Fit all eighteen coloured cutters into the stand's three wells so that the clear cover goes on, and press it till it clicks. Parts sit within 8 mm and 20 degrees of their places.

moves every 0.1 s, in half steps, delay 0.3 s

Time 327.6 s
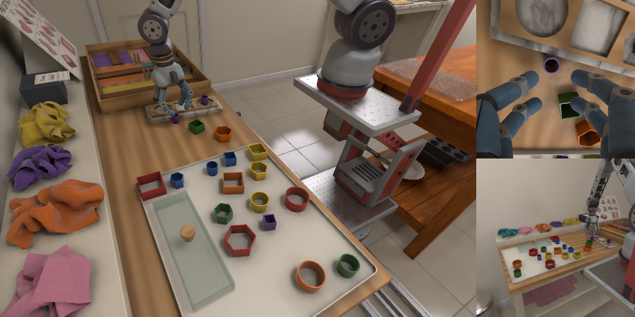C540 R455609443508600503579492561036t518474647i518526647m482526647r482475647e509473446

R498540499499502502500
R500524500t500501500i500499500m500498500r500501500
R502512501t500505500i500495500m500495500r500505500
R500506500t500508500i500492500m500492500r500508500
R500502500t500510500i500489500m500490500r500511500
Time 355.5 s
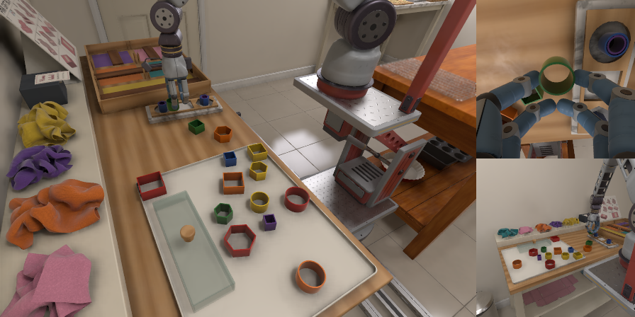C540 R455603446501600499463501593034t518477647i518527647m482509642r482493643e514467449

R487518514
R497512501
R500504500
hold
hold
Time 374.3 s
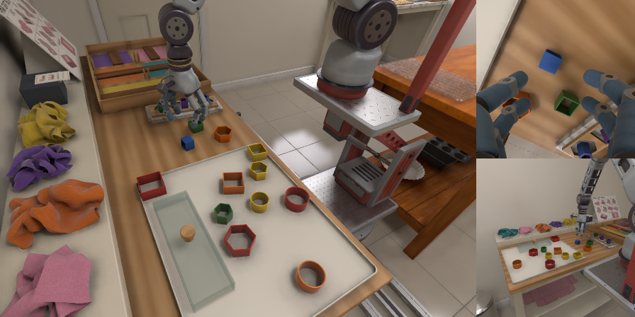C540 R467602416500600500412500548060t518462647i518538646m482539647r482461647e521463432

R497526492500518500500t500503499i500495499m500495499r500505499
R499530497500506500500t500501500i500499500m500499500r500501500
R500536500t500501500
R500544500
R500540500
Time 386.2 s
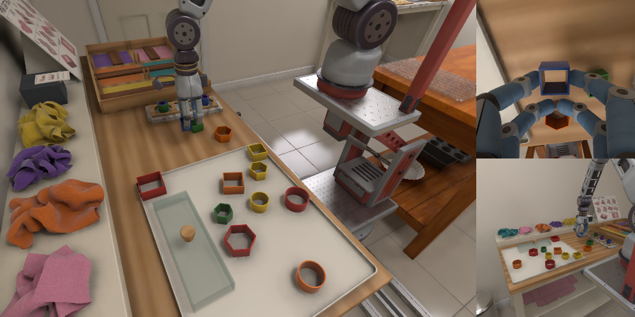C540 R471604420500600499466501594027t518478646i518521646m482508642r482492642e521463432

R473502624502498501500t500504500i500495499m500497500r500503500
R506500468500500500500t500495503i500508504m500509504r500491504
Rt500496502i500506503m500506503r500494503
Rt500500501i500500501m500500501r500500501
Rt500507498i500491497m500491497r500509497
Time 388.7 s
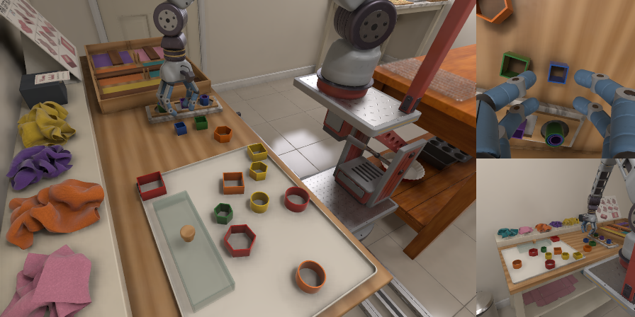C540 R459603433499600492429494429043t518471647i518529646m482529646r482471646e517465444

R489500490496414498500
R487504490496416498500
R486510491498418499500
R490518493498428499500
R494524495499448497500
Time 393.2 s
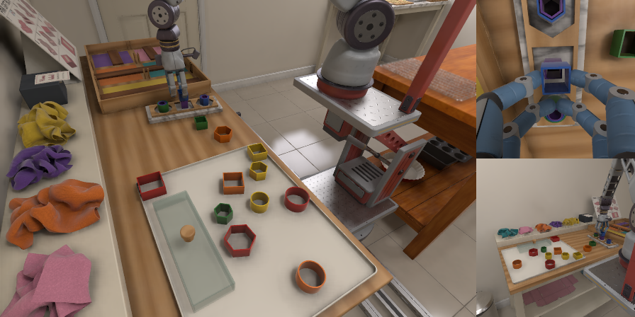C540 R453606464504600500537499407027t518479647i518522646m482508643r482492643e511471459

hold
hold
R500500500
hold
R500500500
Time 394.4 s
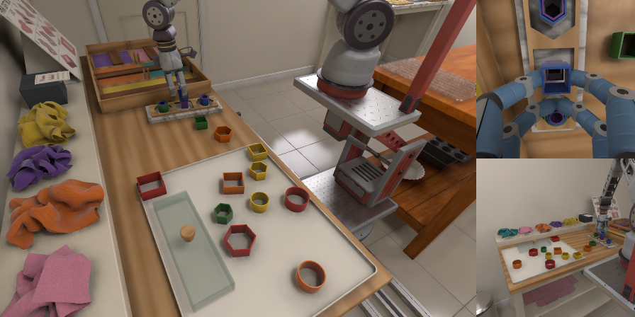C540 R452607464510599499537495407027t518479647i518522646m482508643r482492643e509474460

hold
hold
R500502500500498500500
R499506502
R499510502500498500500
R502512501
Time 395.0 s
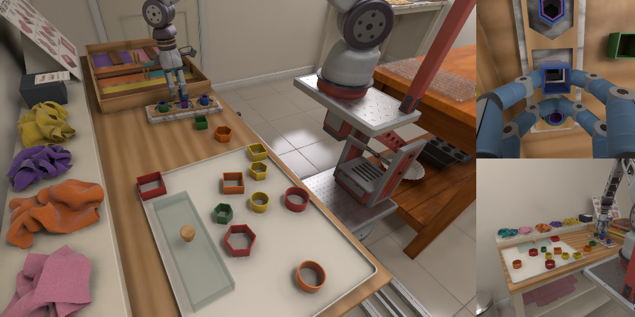C540 R452607464511599495536491407027t518479647i518522646m482508643r482492643e508474461

R502508501
R500504500
hold
hold
R500510500
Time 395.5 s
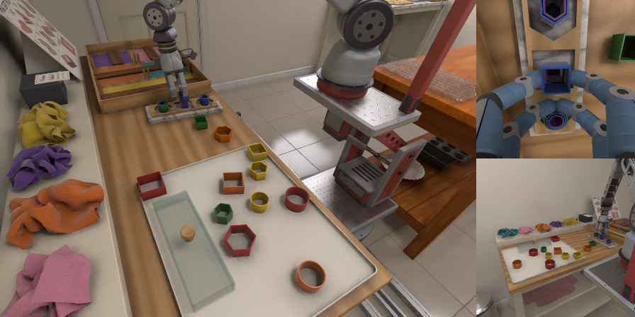C540 R453609465511599495538491408027t518479647i518522646m482508643r482492643e507475461

R499522497t500508498i500489497
R499528497t500503499i500496499
R499524497500502500500t500499500i500501500m500501500r500499500
R498520499
R498512499t500499500i500501500m500502500r500498500
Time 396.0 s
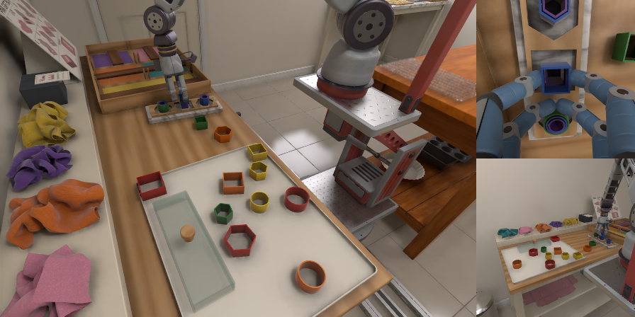C540 R452611465511599495538491408027t518479647i518522647m482508643r482492643e506477461

R500508500
Rt500497500i500503500m500504501r500496501
Rt500494500i500506500m500511502r500489502
R500496500t500500499i500501500m500509503r500491503
R500482500t500498500i500502500m500511503r500489503
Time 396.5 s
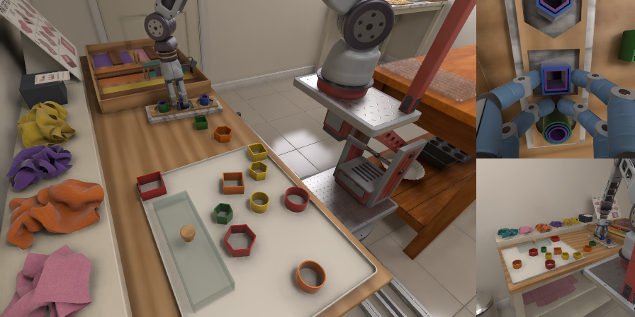C540 R452616464511599495537491407032t518477647i518525647m482509643r482491643e504480461

R501468498t500496500i500504500m500512502r500488502
R505460494500502500500t500492500i500508500m500513501r500487501
R510462483500506500500t500490500i500511500m500514501r500486501
R526476455500516500500i500508499
R543490427502526501500t500497500i500503500m500506500r500494500
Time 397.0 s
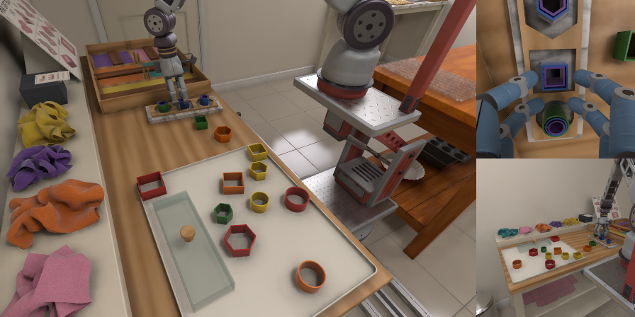C540 R452611464511599495537491407043t518471647i518530647m482525646r482475646e506477461

R556498407503532504500
R565500398501538503500i500498500
R568500393501540503500
R569500391502540501500i500499500
R569500391502540501500
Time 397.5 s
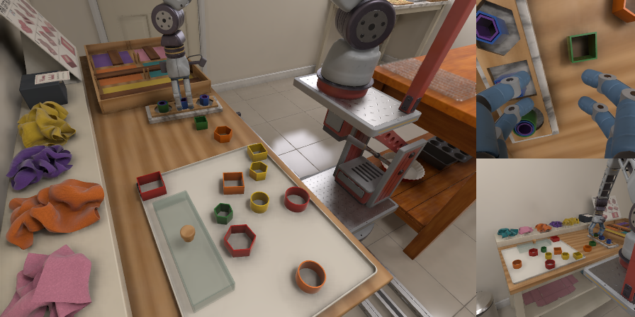C540 R462607447508600495517493402058t518463647i518538647m482536647r482464647e512469453

R566500392501540503500
R566498392501538503500
R567500390502538501500
R569500391502540501500
R569500391502540501500
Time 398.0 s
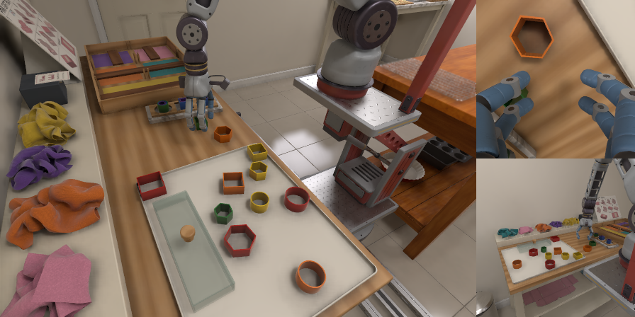C540 R480607418503600494481495402057t518463647i518537647m482537647r482463647e521462436

R569500391503540499500
R568502393503540499500
R568500393502540501500
R568498393502540501500
R564498395503540499500
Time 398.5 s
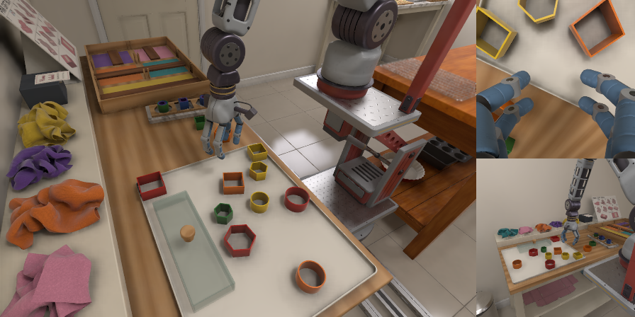C540 R498607389501600497447498415057t518463647i518537647m482537647r482463647e532460417

R558502404503536499500
R545506428501526498500
R528508454500516500500
R512506479498508499500
hold
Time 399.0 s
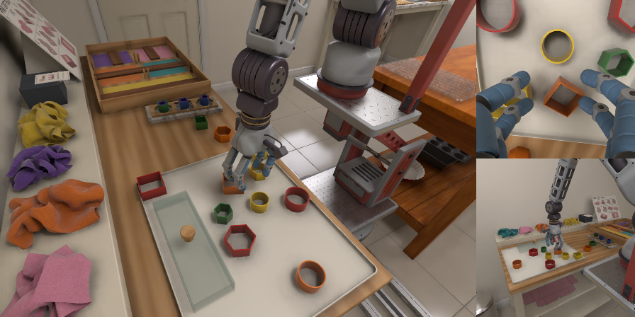C540 R513607365500600500424500435057t518463647i518537647m482537647r482463647e544462399

hold
R500500500500500500500
hold
hold
R501514503
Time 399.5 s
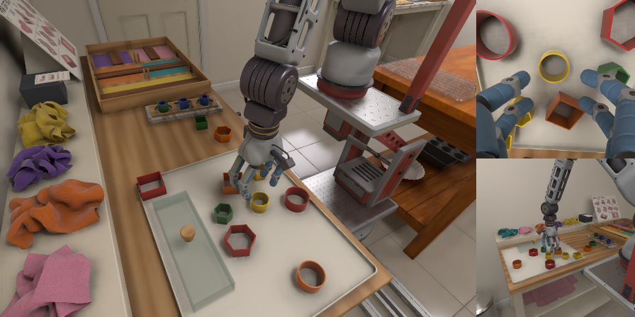C540 R517608359500600500419500441057t518463647i518537647m482537647r482463647e546463395

R503530504
R501542503
R501544503
R500534500
R500522500t500502500i500498500m500498500r500502500
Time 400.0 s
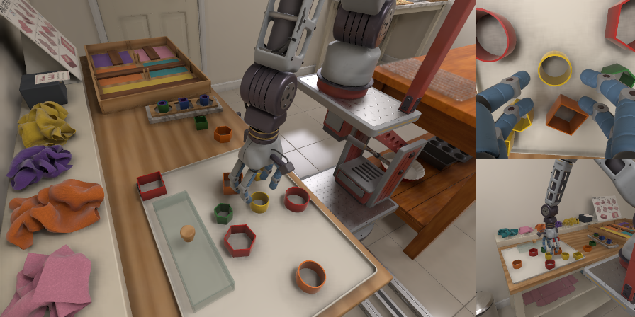C540 R518612359500600500419500441057t518463647i518537647m482537647r482463647e545465394

R500510500t500506500i500495500m500495500r500505500
R500506500t500509500i500491500m500491500r500509500
Rt500510500i500489500m500489500r500511500
R500502500t500511500i500488500m500488500r500512500
Rt500503499i500497499m500498499r500502499
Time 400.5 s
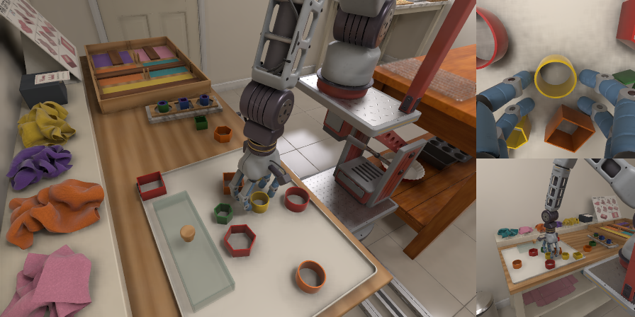C540 R518619359500600500419500441051t518467647i518534647m482534647r482466647e542470390

R500498500t500506497i500492497m500497498r500503498
R498482499t500509497i500486496m500493497r500507497
R497462501500502500500t500510497i500485496m500492497
R493438510500506500500t500511497i500484496m500492498r500508498
R483426523500512500500
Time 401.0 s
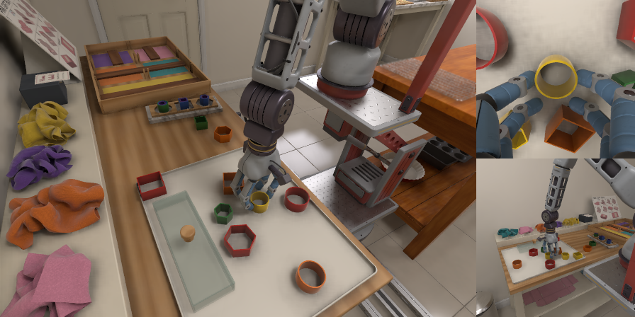C540 R518619359500600500419500441042t518472647i518530647m482524645r482476645e542470390

R461440550500524500500
R442466577501540498500i500484496
R428486599501550498500
R422494607502554501500
R417498611502556501500
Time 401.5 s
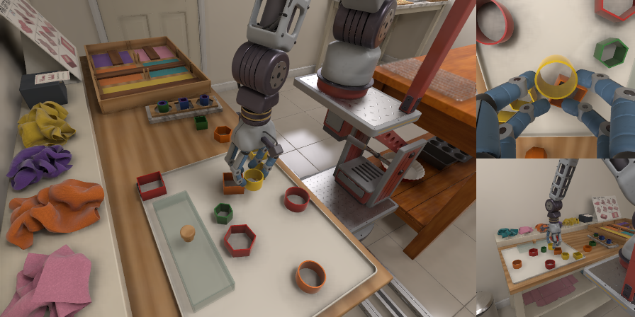C540 R512604367500600499412500453041t518473646i518529647m482515643r482485643e545460401

R418500610502556501500
R418500610500558500500
R419500608502558501500
R418500610502556501500
R420502611502556501500
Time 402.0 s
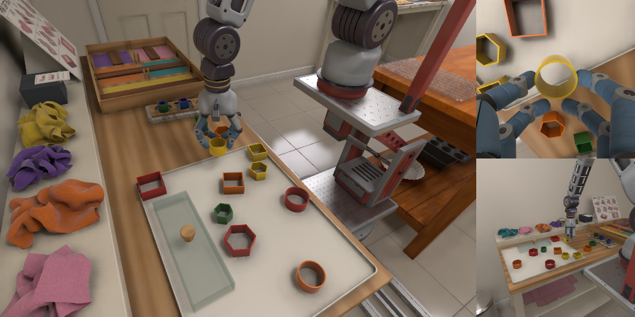C540 R491603395500600499400500502041t518472646i518529647m482514643r482485643e534458418

R420502610502556501500
R421502609502556501500
R420500611502556501500
R420500610502556501500
R419500608502556501500
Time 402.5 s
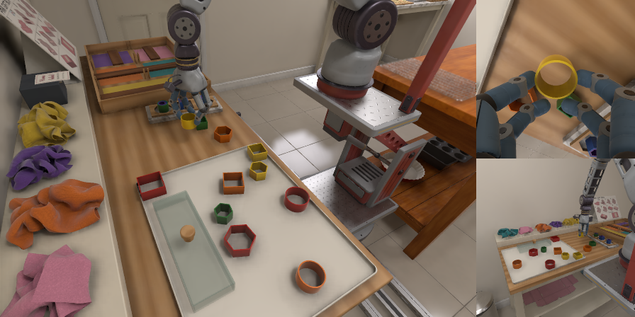C540 R469603424501600499414501552041t518472646i518529647m482514643r482485643e522462435

R422500605502554501500
R433500592502548501500
R447502572499538502500
R467512542499522502500
R487518518502508501500
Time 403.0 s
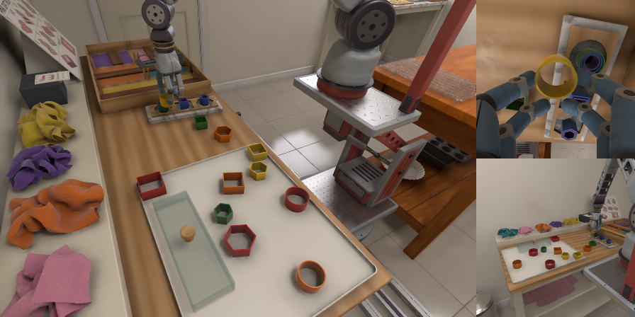C540 R449603453501600500450500587041t518473646i518529647m482514643r482485643e512469451

R496514503502502501500
hold
hold
hold
R503510499
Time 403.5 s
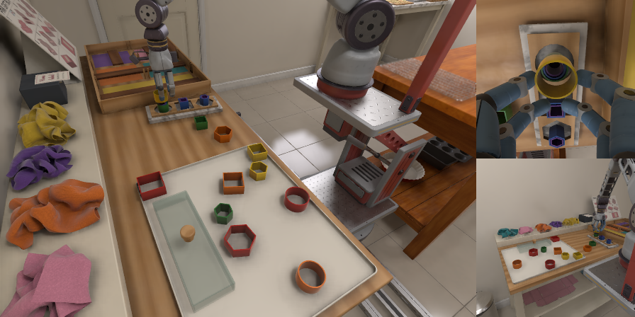C540 R443606461500600500463500593041t518472646i518529647m482514643r482486643e508474457

R504520497
R504520497
R501514498
R500508500
hold
hold
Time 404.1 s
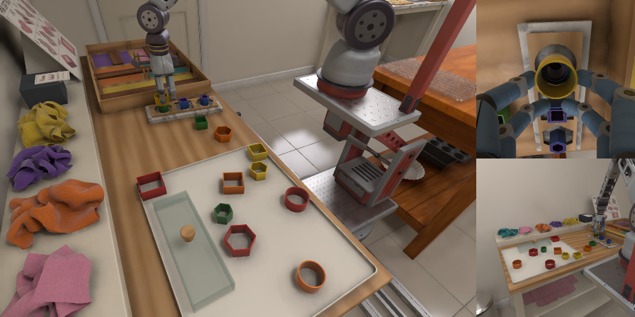C540 R443609460500600500463500593041t518472646i518529647m482514643r482486643e507476457

R500510500
R501522498
R501528498
R500526500t500508498i500488497
R498518499t500503499i500496499
R500512500t500499500i500501500
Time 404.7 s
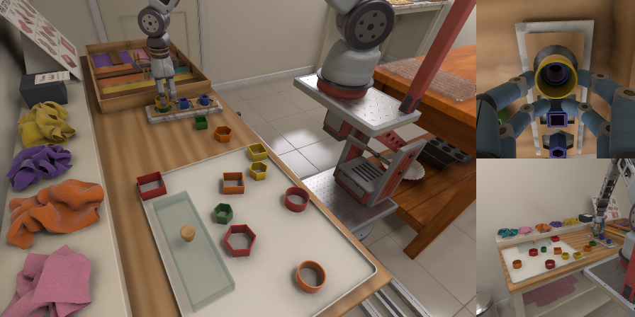C540 R443612460500600500463500593041t518472646i518529647m482514643r482486643e505478457

R500506500m500501500r500499500
R500504500t500499500i500501500m500502500r500498500
Rt500499500
R500500500t500497500i500503500m500504500r500496500
R500498500t500494500i500506500m500511502r500489502
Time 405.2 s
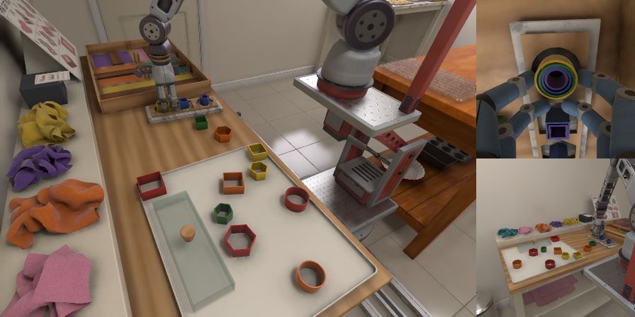C540 R443616460500600500463500593044t518471647i518531647m482514643r482485643e503480457

R500494500t500493500i500507500m500516503r500484503
R500484500t500496500i500504500m500515503r500485503
R500472500t500499500i500501500
R505462498i500498500m500505501r500495501
R514458493t500502500m500499500r500501500
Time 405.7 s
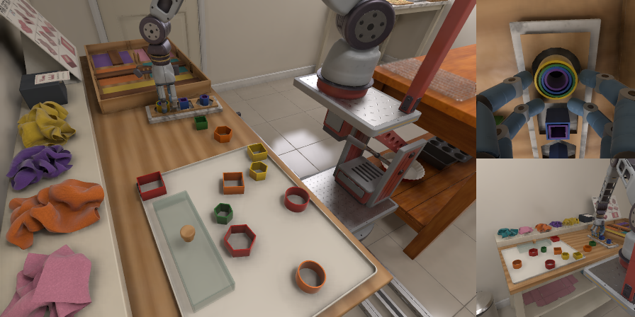C540 R443616460500600500463500593055t518465647i518536647m482525645r482475645e503480457

R538472480t500504500i500495500m500498500
R564490468t500501500i500499500m500499500r500501500
R586500456t500504499i500493499m500493499r500507499
R600500452500498500500t500501500i500499500m500499500r500501500
R603500449t500502500i500498500m500498500r500502500
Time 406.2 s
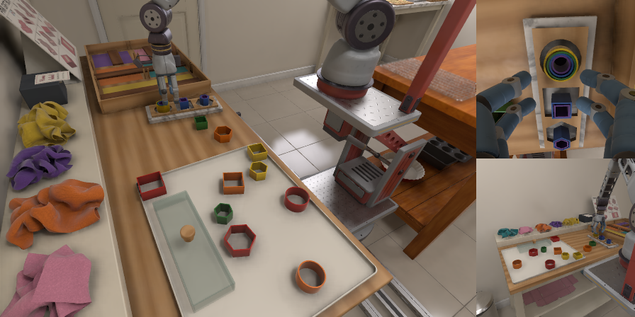C540 R447607458500600500463500593054t518466647i518536647m482533646r482467646e509473456

R595500452m500502501r500498501
R570504464
R543510478r500499500
R519510491
R506504496
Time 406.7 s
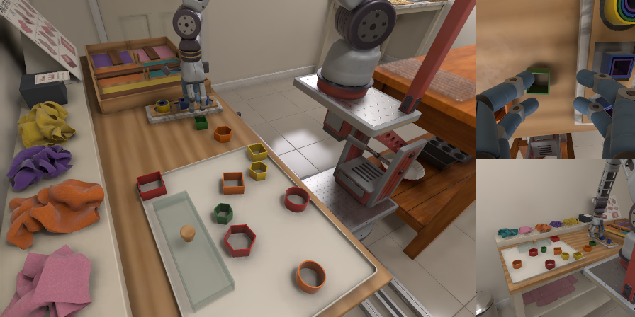C540 R469607447499600500462500593048t518468646i518532646m482530646r482470646e519463449

hold
R500500500
R502502501
R505516498500506500500
R510530498500510500500
R508542497501508498500
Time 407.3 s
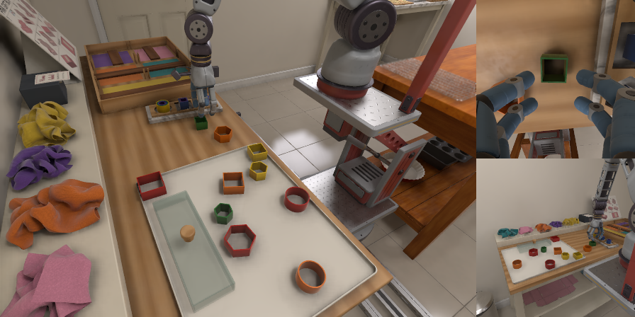C540 R478609443500600500462500593047t518469646i518532646m482531647r482469647e520462447

R505544498500504500500
R501538498500502500500
R500522500t500501500i500498500m500498500r500502500
R499510502t500505500i500495500m500494500r500505500
R500504500t500508500i500492500m500491500r500508500
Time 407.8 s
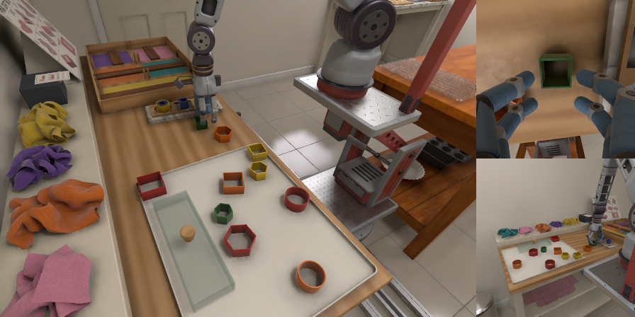C540 R479617442500600500467500595047t518469646i518532646m482531647r482469647e515467446

R500504500t500510500i500490500m500489500r500510500
Ri500490500m500494500r500505500
Rt500499500i500501500m500494500r500505500
R500498500t500503499i500497499m500497499r500502500
R500486500t500507498i500491497m500493497r500506498
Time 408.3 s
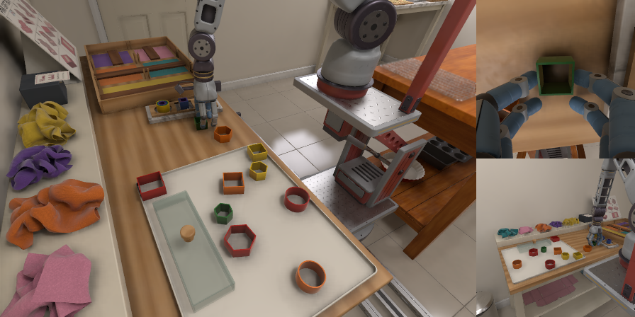C540 R479620442500600500468500595037t518474646i518527647m482525647r482474647e512469445

R499470502t500511497i500485496m500489496r500510496
R497444505t500511497i500483495m500489496r500511496
R491426514
R474432537500498500500t500511497
R455456559500496500500
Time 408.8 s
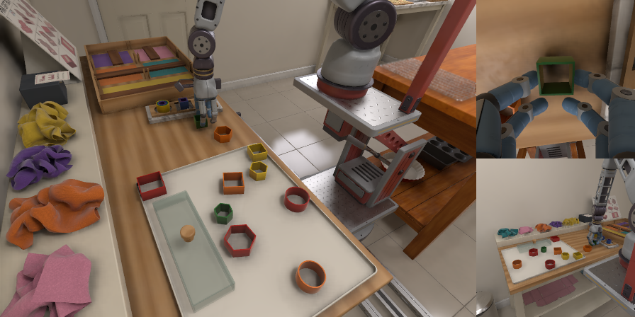C540 R479617442500600500468500595035t518476647i518526647m482514645r482484645e515467446

R440480582500496500500
R434494590500496500500
R441502580501496498500
R455502559500496500500
R476510533
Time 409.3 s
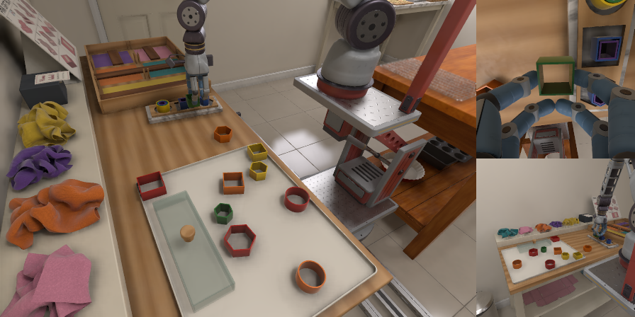C540 R470603454500600500466500594034t518476647i518526647m482507642r482491642e521461454

R492516512
R497514501
R500504500502500501500
hold
hold
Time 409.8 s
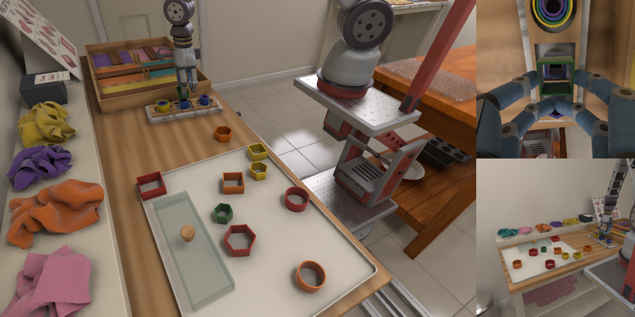C540 R461605467500600499464501593034t518476647i518526647m482507642r482491642e516466461

R501506498
R500512496
R499516497
R500514500
R502508501500502500500
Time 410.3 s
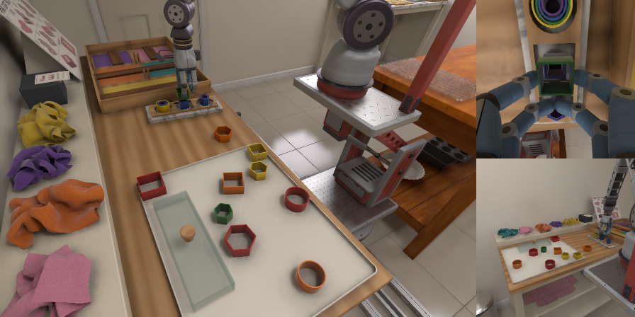C540 R461606467500600500464500593034t518476647i518526647m482507642r482491642e515466461

hold
R500500500
hold
R500502500
R500512500
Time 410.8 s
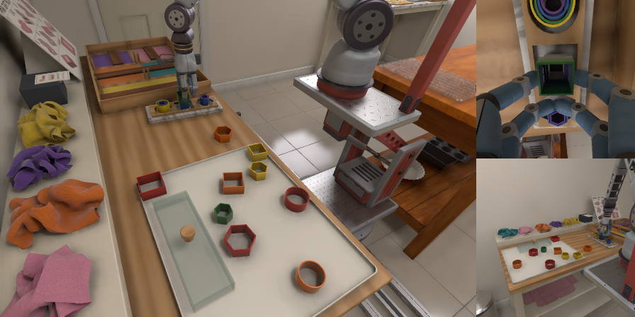C540 R461609467500600500464500593034t518476647i518526647m482507642r482491642e514468461

R500522500
R500528500500498500500
R501526498t500508498i500488497
R501520498t500503499i500496499
R500512500t500499500i500501500m500501500r500499500
R500508500
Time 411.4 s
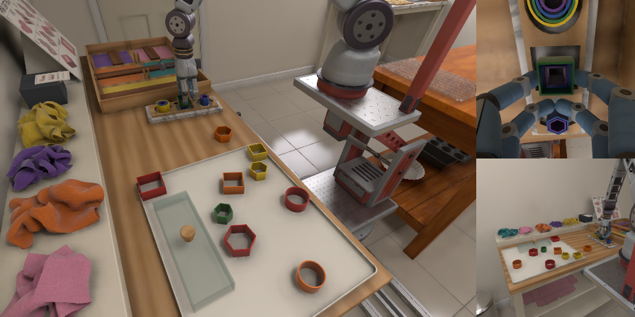C540 R461614467500600500464500593034t518476647i518526647m482507642r482491642e511470461

R500504500t500499500i500501500m500502500r500498500
Rt500499500
R500498500t500497500i500503500m500504501r500496501
Rt500494500i500506500m500511502r500489502
R500494500t500499500i500501500m500511503r500490503
